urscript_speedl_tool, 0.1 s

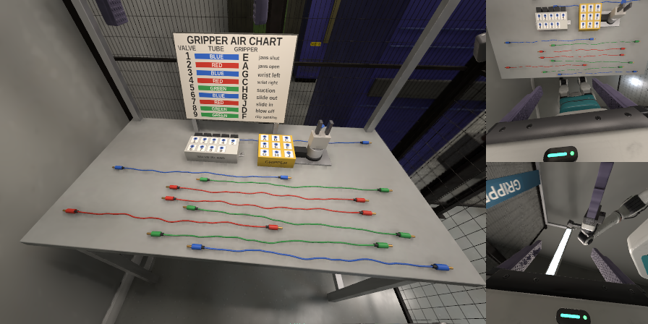R 143 -120 252, -82 -50 28, -28 -8 -96, 128. L -53 20 219, 0 100 0, 100 0 3, 128. Camera 1358, 0 73 68, 100 0 0

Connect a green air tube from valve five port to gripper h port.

speedl(in_tool([0.040, -0.322, -0.074, 1.31, -0.07, 1.46]), a=5) # right
rq_move(0) # right
speedl(in_tool([0.000, 0.000, 0.000, 0.00, 0.00, 0.00]), a=5) # left
rq_move(0) # left
